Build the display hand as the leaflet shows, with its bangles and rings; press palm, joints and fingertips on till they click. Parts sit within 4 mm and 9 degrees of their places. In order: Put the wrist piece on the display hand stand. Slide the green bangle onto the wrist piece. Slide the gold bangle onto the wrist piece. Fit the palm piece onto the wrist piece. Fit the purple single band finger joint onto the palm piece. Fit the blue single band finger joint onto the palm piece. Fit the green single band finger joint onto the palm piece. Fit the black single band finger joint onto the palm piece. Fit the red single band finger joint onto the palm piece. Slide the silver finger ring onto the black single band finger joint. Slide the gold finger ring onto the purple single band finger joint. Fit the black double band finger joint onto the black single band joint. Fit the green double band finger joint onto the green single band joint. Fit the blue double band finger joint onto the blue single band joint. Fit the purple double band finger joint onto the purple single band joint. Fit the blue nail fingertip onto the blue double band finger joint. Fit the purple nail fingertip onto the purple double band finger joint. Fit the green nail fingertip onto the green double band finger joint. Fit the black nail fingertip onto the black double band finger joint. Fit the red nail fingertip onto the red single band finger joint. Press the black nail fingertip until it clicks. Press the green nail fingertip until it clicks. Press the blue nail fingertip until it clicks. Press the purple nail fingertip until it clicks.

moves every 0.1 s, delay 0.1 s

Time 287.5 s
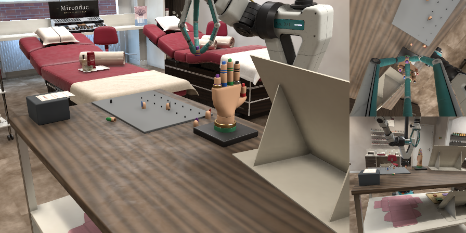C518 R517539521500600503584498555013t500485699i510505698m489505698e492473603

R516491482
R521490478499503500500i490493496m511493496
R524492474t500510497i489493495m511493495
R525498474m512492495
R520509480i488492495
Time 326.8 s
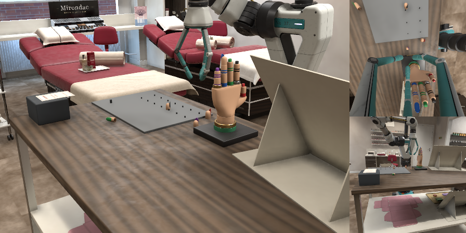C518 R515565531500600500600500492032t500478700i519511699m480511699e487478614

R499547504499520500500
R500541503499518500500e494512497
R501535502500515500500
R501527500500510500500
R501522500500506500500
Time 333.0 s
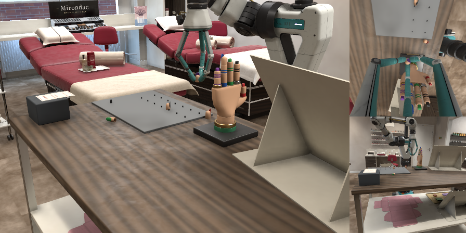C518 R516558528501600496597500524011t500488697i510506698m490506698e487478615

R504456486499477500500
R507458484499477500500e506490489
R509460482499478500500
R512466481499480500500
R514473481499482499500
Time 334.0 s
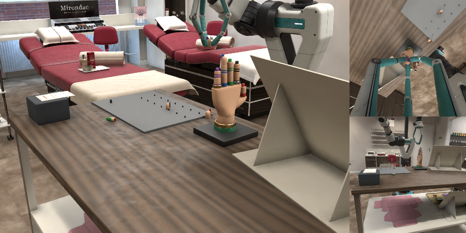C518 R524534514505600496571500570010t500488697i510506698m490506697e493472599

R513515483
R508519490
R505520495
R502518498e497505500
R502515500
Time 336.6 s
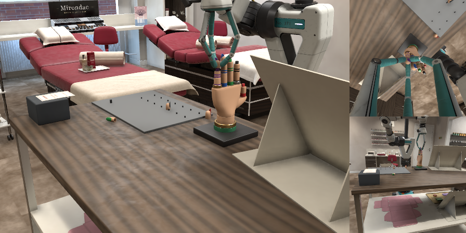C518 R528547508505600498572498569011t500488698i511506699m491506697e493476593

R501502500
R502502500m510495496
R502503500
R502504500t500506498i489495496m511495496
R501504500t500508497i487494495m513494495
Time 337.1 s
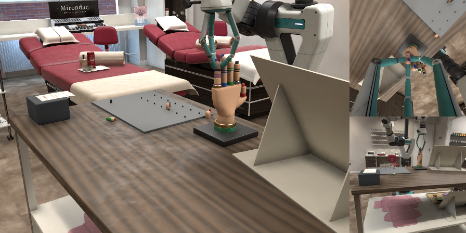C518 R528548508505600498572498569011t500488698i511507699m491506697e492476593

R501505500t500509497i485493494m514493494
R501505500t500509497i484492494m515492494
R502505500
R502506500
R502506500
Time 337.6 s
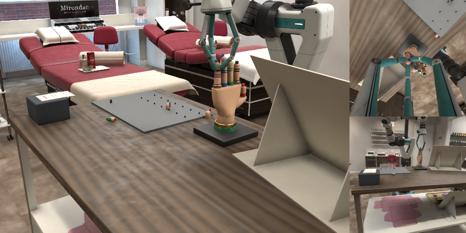C518 R528549508505600498572498569010t500489698i510507699m491506697e492477593

R501506500
R501506500
R501507499
hold
hold
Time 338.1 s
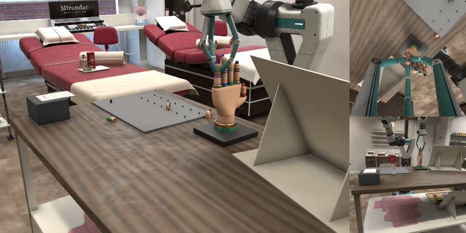C518 R528551508505600497572498569010t500489697i510507698m491506697e492477593

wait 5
Rt501509497i484492494m515494494
hold
R502504500
R502503500
R502501500
R502500500
R502499500
R502498500
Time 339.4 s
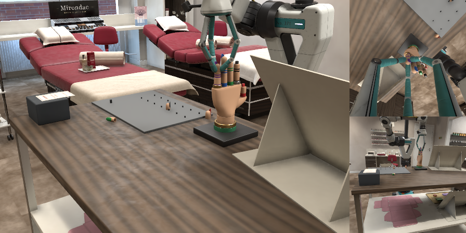C518 R528550508505600498572498569010t500489697i510507698m491506697e492477592

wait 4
Rt501509497i484491493
hold
hold
R502499499
R502498499
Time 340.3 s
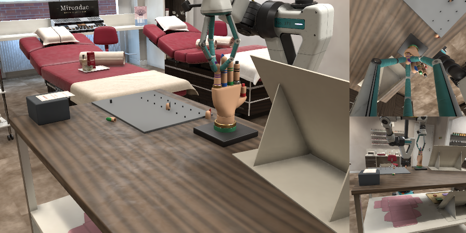C518 R528550508505600498572498569010t500489697i510507699m491506697e492477592

hold
hold
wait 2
Rt501508497i483491492m514494495
hold
hold
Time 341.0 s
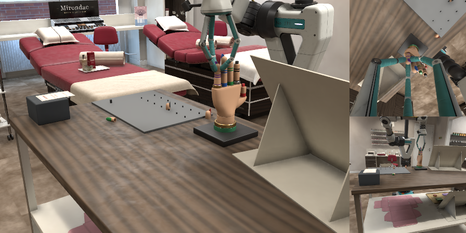C518 R528550508505600498572498569010t500489697i510507698m491506697e492477592

hold
R501500500
R501501500
R502502500
R502502500
R502502500
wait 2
R501501500
R501500500t501506498i488493495m511496496
Rt500502500i496498499m504499499
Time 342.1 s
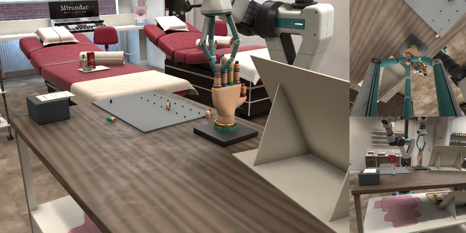C518 R528550508505600498572498569010t500489697i510507698m490506697e492477592

Rt500499500i501500500m499500500
Rt500499500i501501500m499501500
Rt500499500m499501500
Rt500499500
Rt500497500i502501500m498501500
hold
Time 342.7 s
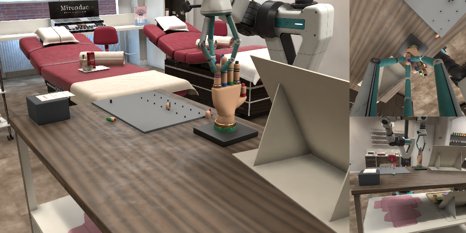C518 R528551508505600498572498569016t500486698i512508698m488508697e492477592

Rt500499500
Rt500498501i503501501m498501501
Rt500495502i505502501m495503502
R502498500t500494502i505502501m494503502
R502497500
Rt500498500i502501500
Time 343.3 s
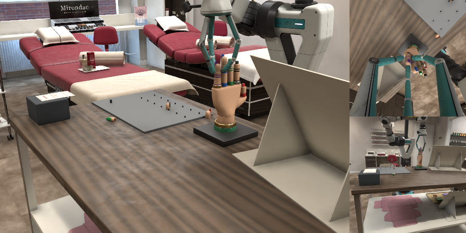C518 R528550508505600498572498569029t500479700i518511699m482511699e492477592

Rt500499500
hold
hold
R501495500
R501490501
R502481501
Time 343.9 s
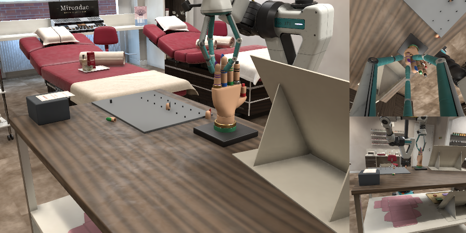C518 R528549508505600498572498569032t500478700i519511699m481511700e492477593

R502474500
R501468499
R501466499500501501500
R497469501500504500500
R493477505501507500500
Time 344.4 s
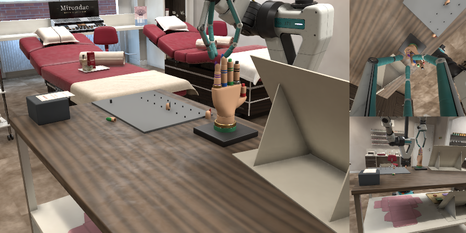C518 R528537508505600498573498569032t500478700i519511699m481511700e495472594

R480492510501511499500
R468506516501515499500e490505524
R457518521501518499500
R451524524501520499500
R450527525501521500500
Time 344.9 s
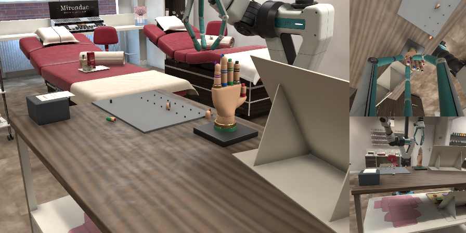C518 R515537514506600498585496552032t500478700i519511699m481511700e490475604

R450528525501521500500t500501500m501500500
R452528524501521499500i499499500
R451529524501521499500
R450529523501521499500e490517526
R450528524501521500500t500501500m500499500
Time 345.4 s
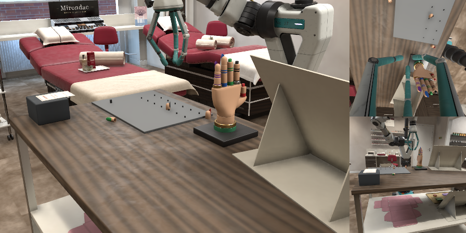C518 R492551525507600497597494522030t500479700i519511699m482511699e484483617

R451527525501521500500
R451527525502521500500
R450527524501521499500
R451526522501521499500
R452525521501521500500
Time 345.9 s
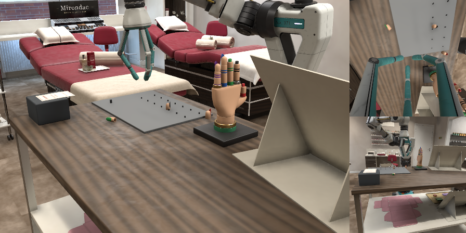C518 R468564535508600496599492489029t500480700i518511699m482510699e481491626

R456525520501520500500
R461526518501518500500
R468526515501516500500e496513503
R477522511501512500500
R486519507501508500500
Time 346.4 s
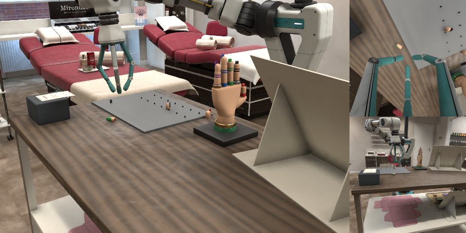C518 R450576543508600496592491461029t500480700i518511699m482510699e479497628

R490521505500505501500
R491526505
R492529505
R494528504500500500500
R495524503
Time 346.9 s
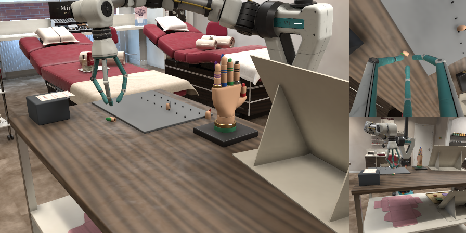C518 R444587545508600496589491456029t500480700i518511699m482510699e477502629

R496521502
R497517502
R498513501
R499508501
R500505501
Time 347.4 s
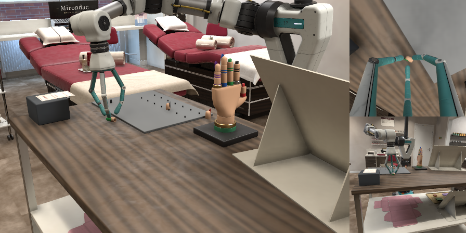C518 R442596546508600496589491456029t500480700i518511699m482510699e476506628

R501503501
hold
hold
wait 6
R502499500
R502501500
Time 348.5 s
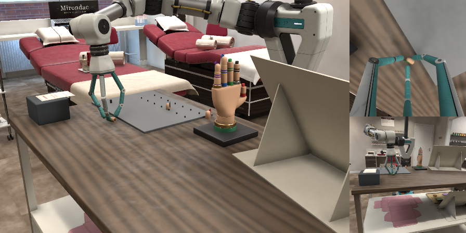C518 R442597547508600496589491456029t500480700i518511699m482510699e476507628

R502503499
R502504499t500501500i499499500m501499500
R502504499t500505499i495497499m505497499
R501503500t500502500i499499500m502499500
R501501501500500499500t500502499i498499499m503499499
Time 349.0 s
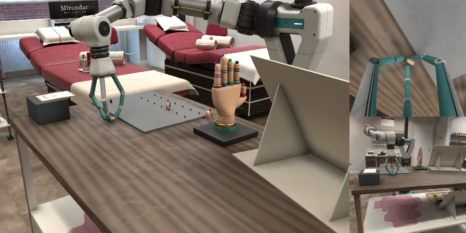C518 R442599546508600496589491456022t500483699i515509699m485508699e476508628

R501500501499500499500t500500501i499500501m501500501
R501500501499500498500t500503499i496498499m504498499
R501500501499500498500t500507498i491495497m509495497
R501500500499500498500t500499500i500500501m499500500
R501499500m498502501
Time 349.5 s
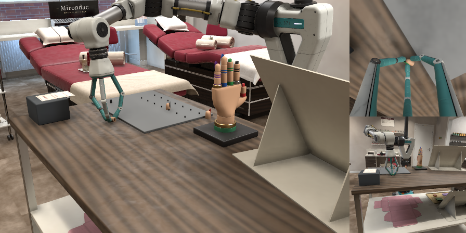C518 R442600547511599494589488456015t500487698i513507698m488506698e476509628

Ri502502502m497503502
Ri499500500m499501501
Rt500502499i494497497m506497498
Rt500507498i488493495m512493495
Rt500510497i486492494m514492494
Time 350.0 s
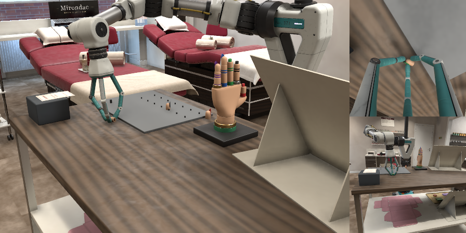C518 R442600547511599494589487456014t500487698i512506698m487506699e476509628

Ri486493495m514493495
Rt500507498i485494495
Rm514494495
hold
hold
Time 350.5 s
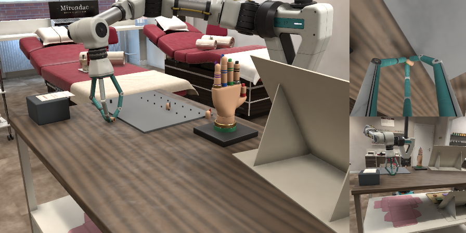C518 R442600547511599494589487456012t500489697i512505698m488506698e476509628

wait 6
R502495500
R501491500
R501486499500500501500
R502484499
R503486499501499504500e501490500
R503488500502497507500i485495495m515495495
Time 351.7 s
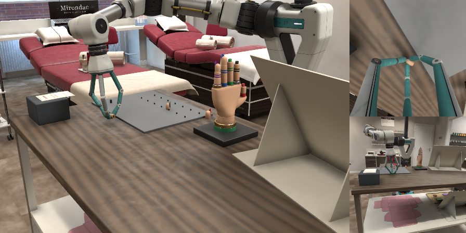C518 R442596546510599494589488456012t500489697i512505698m488506698e476507629

R503488498503496512500e503489503
R503487497503495515500e502493504
R503487495504494518500
R502485492504494520500
R501489490505493521500
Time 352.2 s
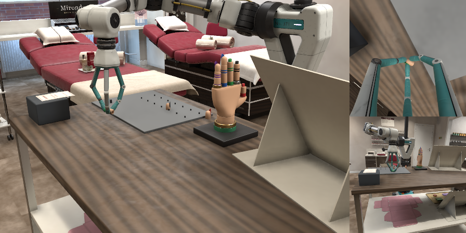C518 R441591546490599498592509463012t500489697i512505698m488506698e478500630

R498493487505493521500
R497496486505493521500
R497496485505494521500e500497484
R497497485504494521500
R497498484504493521500i484495494m515495495
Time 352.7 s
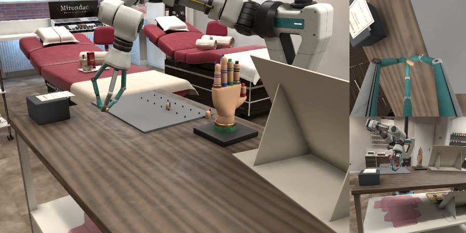C518 R438588540458591502588541474012t500489697i512505698m488506698e479496622

R497499485504493521500
R497499486505493522500
R497499487505493522500e499505477
R496499486505493521500
R496500487504493521500
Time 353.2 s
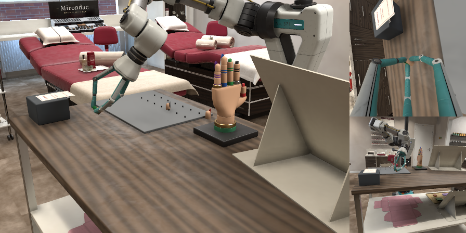C518 R434587534431572501572568486012t500490697i512506698m488506698e480495612

R496500486504493521500
R496501486504493522500
R495502487504494521500
R495503488504494520500
R495504490504495519500
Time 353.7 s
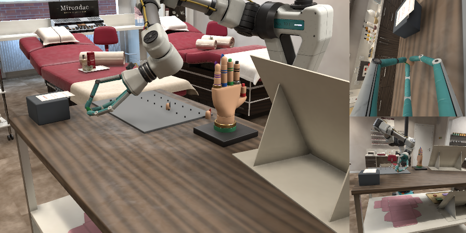C518 R430586527412547496547588497012t500490697i511506698m488506698e481497598

R497505492503495516500
R498506493502496512500
R499508495502498507500t500505498i483496494
R500509495501499504500
R500512496m516495494
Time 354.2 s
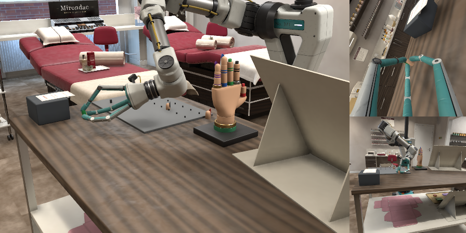C518 R428588524405529492529596503012t500490697i511506698m488506699e482502589

R500514497i484495494
R501513499
R502512500
R502507500m516496495
R501504500
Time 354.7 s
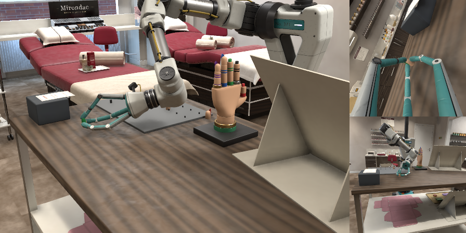C518 R427594523404529492528596503012t500490697i511506698m488507699e482507587

Rt500504499
Rm517495494
R502499499i483495494
hold
hold
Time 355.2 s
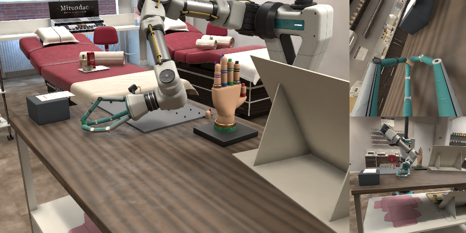C518 R427595522405529492528596503012t500490697i511506698m488507699e482507587

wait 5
R501500500
R501501500
R501503500
R501503500
R501503500
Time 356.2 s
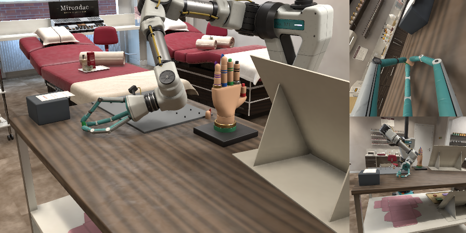C518 R427596522405529492528596503012t500490697i511506698m488507699e482508586

R502502500
R502502500
hold
hold
R501500500t500504499
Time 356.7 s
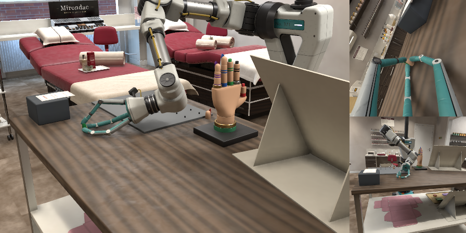C518 R427597522404528492528596503012t500490697i511506698m488507699e482509586

hold
hold
Rt500504499
hold
hold
